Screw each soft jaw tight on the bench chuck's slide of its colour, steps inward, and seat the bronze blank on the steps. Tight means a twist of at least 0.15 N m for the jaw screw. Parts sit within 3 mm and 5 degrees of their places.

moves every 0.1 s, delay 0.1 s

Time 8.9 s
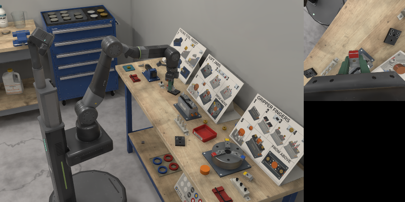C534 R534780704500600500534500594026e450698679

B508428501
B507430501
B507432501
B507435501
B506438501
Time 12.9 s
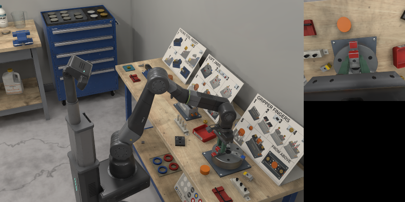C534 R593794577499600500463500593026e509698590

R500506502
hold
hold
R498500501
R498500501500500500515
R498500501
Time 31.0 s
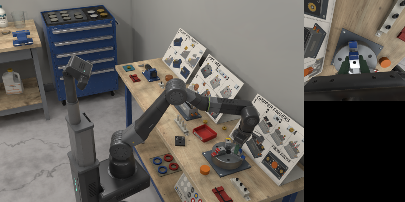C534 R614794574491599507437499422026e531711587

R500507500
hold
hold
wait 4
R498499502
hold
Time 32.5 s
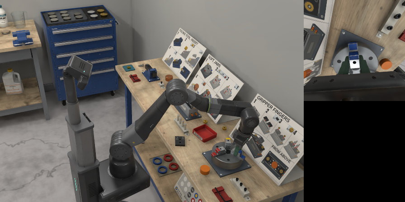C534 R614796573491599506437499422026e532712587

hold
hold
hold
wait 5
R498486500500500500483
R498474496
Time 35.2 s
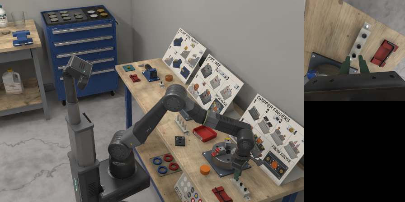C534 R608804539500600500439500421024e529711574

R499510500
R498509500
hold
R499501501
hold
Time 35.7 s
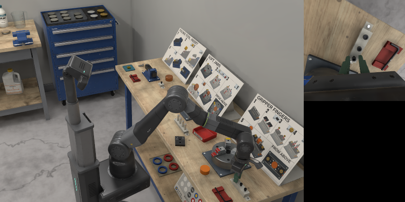C534 R609809539500600500439500421024e531712573

R499499500500500500476
hold
hold
hold
hold
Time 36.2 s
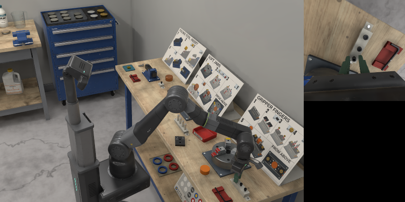C534 R609809539500600500439500421018e531713573

hold
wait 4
R499484501500497500500
R498468501500493500500
R496452505500490500500
R494445512500488500500
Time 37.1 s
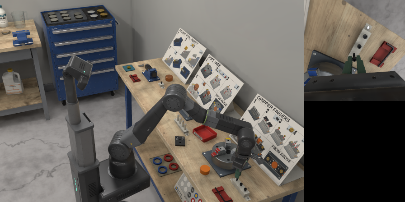C534 R608800540500600500445500417012e529711574

R488449526500487500500
R482460540500486500500
R478475551500486500500
R475488555500486500500
R476497552500487500500
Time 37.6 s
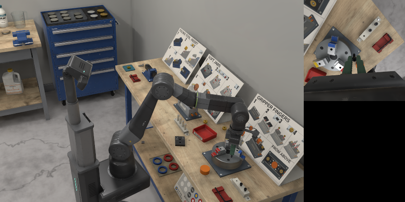C534 R601779559500600499467499406012e515701582

R480502545501490500500
R486508530501493500500
R491510517501495501500
R496507507
R499502502500499500500
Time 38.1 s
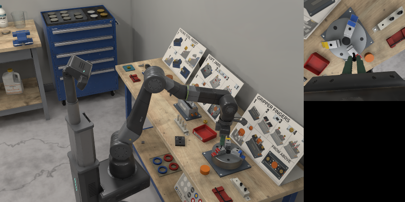C534 R593782576500600500481500402012e505696589

R499500500
hold
hold
R498502500
R498505500
R498504500
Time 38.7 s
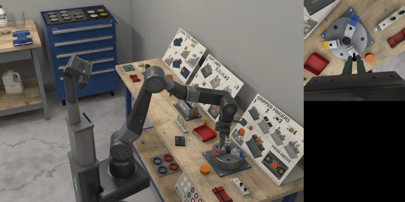C534 R593783576500600500482500402012e506696589

hold
hold
R499504500
R499509500
R499510500
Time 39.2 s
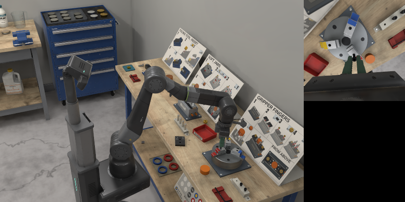C534 R593785576500600500482500402012e506696589

R499508501
R499507501
R499506501500504500500
R499503500500525500500
R498500500500547499500
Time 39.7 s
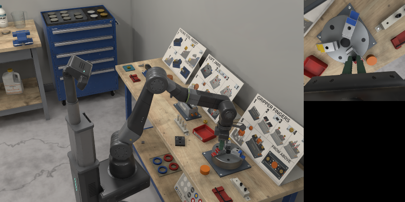C534 R593791577499600500476500403012e508697590

R498499499499558499500
R498499499500560500500
R498499499500560501500
R498499499500560501500
R498499499499560500500
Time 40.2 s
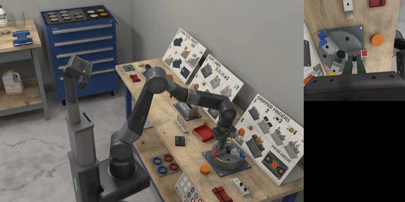C534 R593791576500600500403500475011e508697590

R498499499499560500500
R497499499500561500500
R497499499500561500500
R497499499500560501500
R497499500500560501500
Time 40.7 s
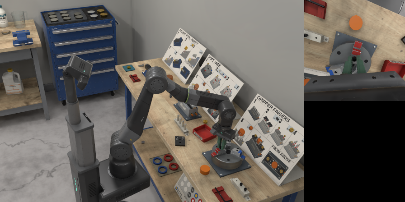C534 R593791577500600500436500577011e507697590

R497499500500560501500
R497499500500560501500
R497499500500560501500
R497499501500560500500
R498499501500560500500
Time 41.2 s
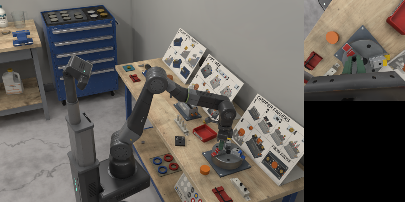C534 R593791577500600500542500591011e508697590

R498499501500560501500
R498499501500561501500
R498499501500561500500
R498499501500560500500
R498499500500560500500
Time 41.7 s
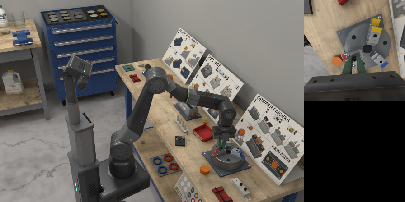C534 R593791577500600500600500501011e508697590

R498499500500560500500
R498499500500560500500
R498499500500560500500
R498499500500556500514
R498499500500535500509
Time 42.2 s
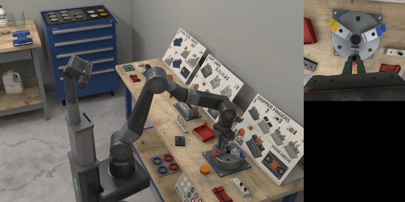C534 R593791577500600500545500411011e508697590

R498499500500513500500
hold
hold
R499499501
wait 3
R499498500500475500500
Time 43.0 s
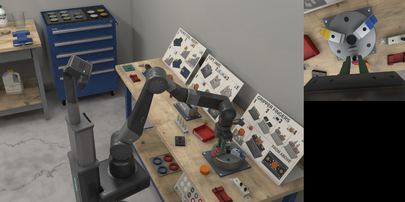C534 R593791577500600500525500403020e508697590

R499498500500450500500
R499499500500440500500
R499499500500440500500
R499499500500440500500
R498499500500440500500
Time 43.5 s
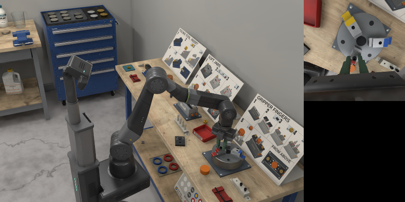C534 R593791577500600500588500452020e508697590

R498499500500440500500
R499499500501440500500
R499499500501440500500
R499499500500440500500
R498499501500440499500
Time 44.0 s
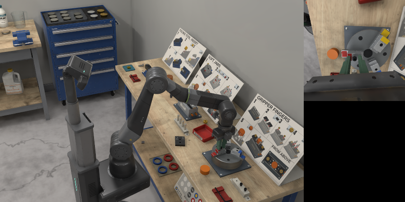C534 R593790577499600500587500549020e508697590

R499500501500440500500
R499500500500440500500
R499499500500440500500
R498499500500440500500
R499499500500440500500
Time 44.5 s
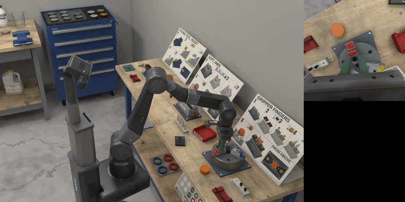C534 R593791576500600500483500599020e508697590

R499499501500440500500
R499499501500440500500
R499499500500440500500
R499499500500440500500
R499499500500440500500
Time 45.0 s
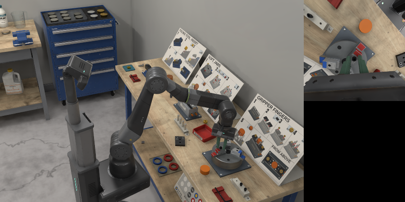C534 R593790576499600500404499527020e508697590

R499499500500440499500
R499499500500440499500
R498499501500440500500
R498499501500440500500
R499499500500448500479
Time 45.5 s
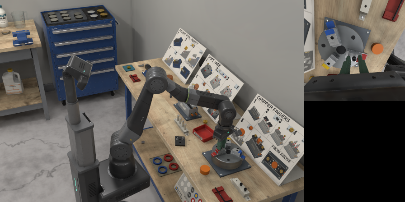C534 R593790576500600500426500433020e508697590

R499499500500489500500
R499500500500534500500
R498500500500556500500
R498500500500561500500
R498500500500561500500
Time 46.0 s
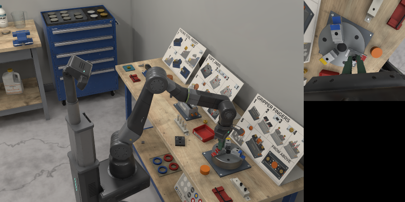C534 R593790576500600500431500427012e508697590

R498500500500560500500
R498500500500560500500
R498500500500560500500
R498500500500560500500
R498500500500560500500
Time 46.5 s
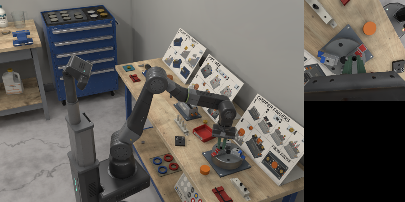C534 R593790576500600500402500520012e508697590

R498500500500560500500
R498500500500560501500
R498500500500560501500
R498500500500560500500
R498500500500560500500
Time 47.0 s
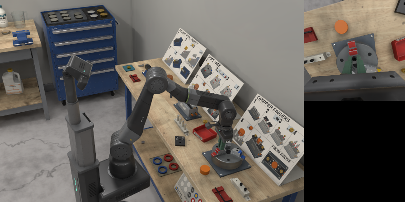C534 R593790577500600500487500599012e508697590

R498500500500560500500
R498500500500560500500
R498500500500560500500
R498500500500560500500
R498500500500560500500
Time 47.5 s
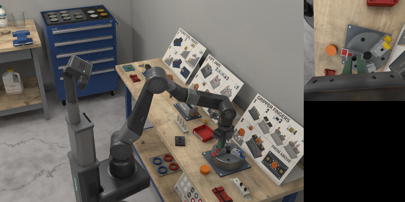C534 R593791577500600500584500554012e508697590

R498500500500560500500
R498500500500560500500
R498500500500560500500
R498500500500560500500
R498500500500560500500
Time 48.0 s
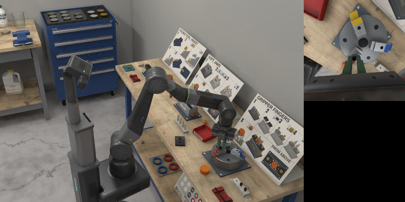C534 R593791577500600500591500458012e508697590

R498500500500552500515
R498500500500510500509
R498500499500465500500
R499500500500444500500
R499499500500440500500
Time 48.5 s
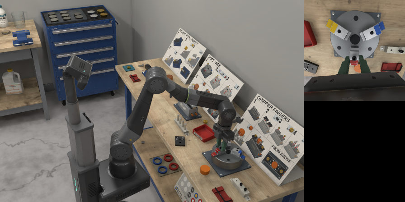C534 R593791576500600500558500419027e508697590

R499499501500440500500
R499499500500440500500
R499499501500439500500
R499499501500440500500
R499499501500440500500
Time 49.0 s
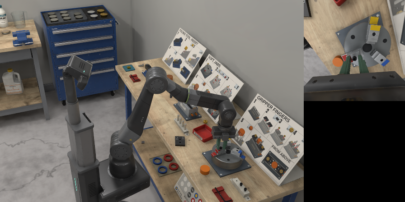C534 R593791577500600500598500518021e508697590

R499499500500440500500
R499499500500440500500
R498499500500440500500
R498499500500440500500
R499499500500440500500
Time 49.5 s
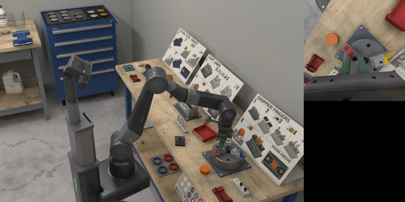C534 R593791577500600500527500596021e508697590

R499499500500440500500
R499499501500440500500
R499499501500440500500
R499499500500440500500
R499500500500440500500
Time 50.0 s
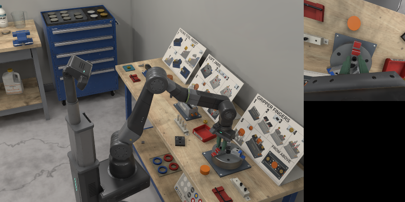C534 R593791576499600500425500566021e508697590

R499500500500440500500
R499499500500440500500
R499499500500440499500
R498499500501440499500
R498499500500440500500
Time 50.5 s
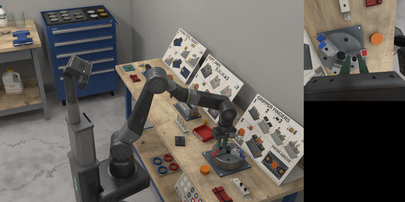C534 R593791576500600500408500461021e508697590

R499499500500440500500
R499499501500444500500
R498499500500465500500
R498499500500487500500
hold
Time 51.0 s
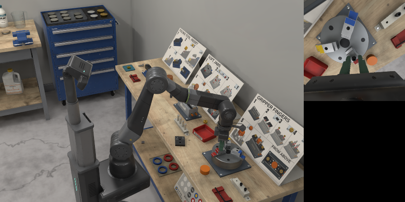C534 R593791576500600500481500402021e508697590

hold
R499499501500525500479
R499499501500550500500
R499500501500560500500
R499500500500560500500
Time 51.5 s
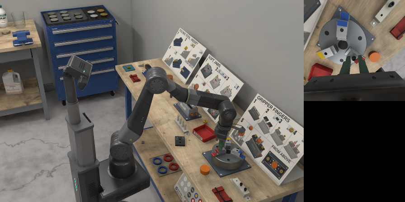C534 R593791576499600500449500414021e508697590

R499499500499560500500
R499499499499560500500
R499499499499560500500
R499499499500560500500
R499499499500560500500
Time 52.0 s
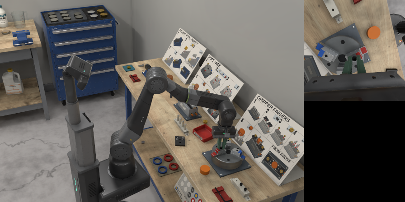C534 R593791576500600500400500498012e508697590

R499499499499560500500
R499499499499560500500
R498499500500560500500
R498499500500560500500
R498499500500560500500
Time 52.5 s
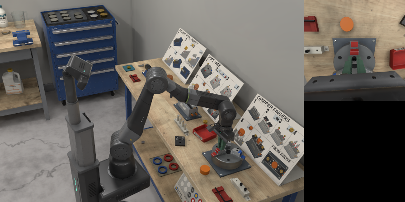C534 R593791577500600500465500594012e508697590

R498499500500560500500
R498499500500560500500
R498499500500560500500
R498500500500560500500
R498500500500560500500
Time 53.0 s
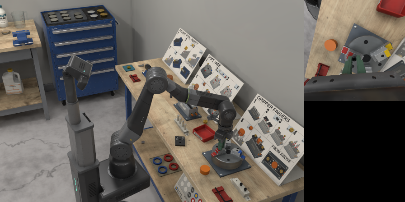C534 R593791577500600500561500580012e508697590

R499500500500560500500
R498500500500560500500
R498500500500560500500
R498500500500560500500
R498500500500560500500
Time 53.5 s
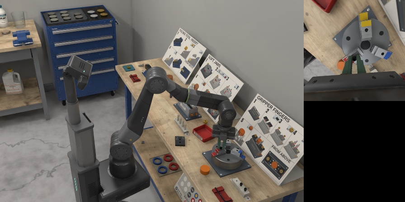C534 R593791577500600500595500469012e508697590

R498500500500561500500
R498500499500552500514
R498499499500510501509
R498499499500466501500
R498499499500444500500
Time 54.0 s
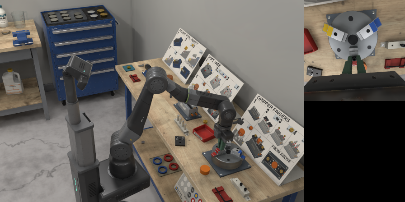C534 R593791577500600500537500407012e508697590

R498499499500439500500
R499499500500439500500
R500499501500439500500
R499499501500440500500
R499499501500440500500
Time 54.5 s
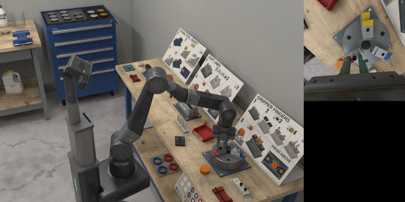C534 R593791576500600500600500495021e508697590

R499500501500440500500
R499500500500440500500
R498499500500440500500
R498498500501440500500
R499499500500440500500
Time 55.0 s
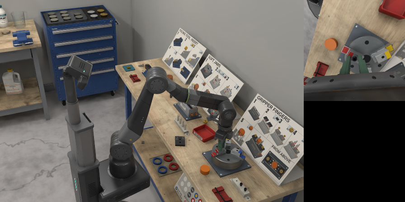C534 R593791577500600500557500582021e508697590

R499500500500440500500
R499499501500440500500
R499499500500440500500
R499499500500440500500
R498499501500440500500
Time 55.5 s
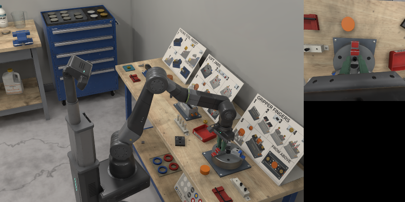C534 R593791576500600500441500581021e508697590

R498499501500440500500
R499499501500440500500
R499499500500440500500
R499499500500440499500
R499499500500440499500
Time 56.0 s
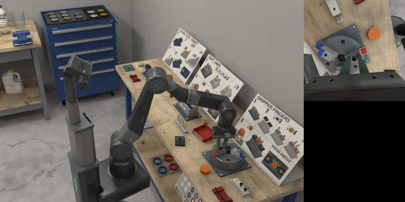C534 R593791576499600500402499482021e508697590

R499499500500440500500
R499499501500440500500
R499499501500449500479
R499499500500490500500
R499500500500534500500
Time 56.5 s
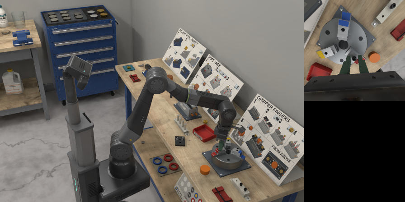C534 R593791576500600500469500405021e508697590

R499500500500556500500
R498499500500561500500
R498499500500560500500
R498499500500560500500
R498499500500560500500
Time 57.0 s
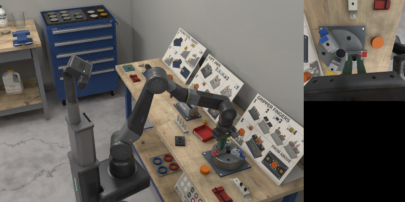C534 R593791576499600500411500455012e508697590

R498499500499560500500
R498500500499560500500
R498500500500560500500
R498500500500560500500
R498500500500560500500
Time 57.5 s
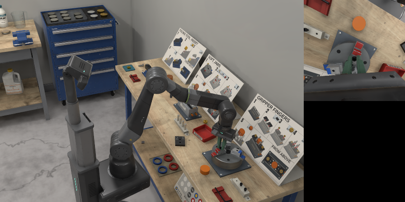C534 R593791576500600500421500561012e508697590

R498500500500560500500
R498500500500560500500
R498500500500560500500
R498499499500560500500
R498499499500560500500
